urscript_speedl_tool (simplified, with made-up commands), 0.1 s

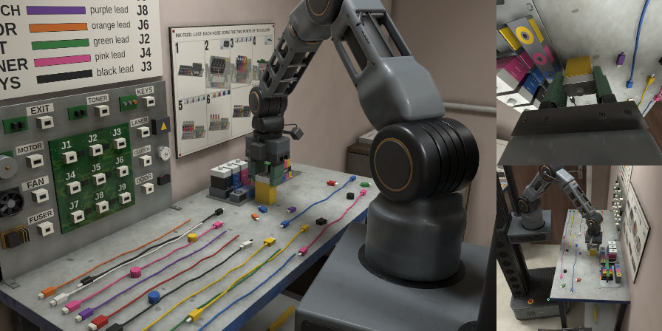R 45 385 1066, 0 100 0, 78 0 -63, 44. Base. Camera 1301, 0 32 95, 100 0 0

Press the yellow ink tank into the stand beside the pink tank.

speedl(in_tool([0.018, -0.027, -0.188, 0.00, 0.00, 0.00]), a=5)
rq_move(163)
set_base([0.000, 0.000, 0.00])
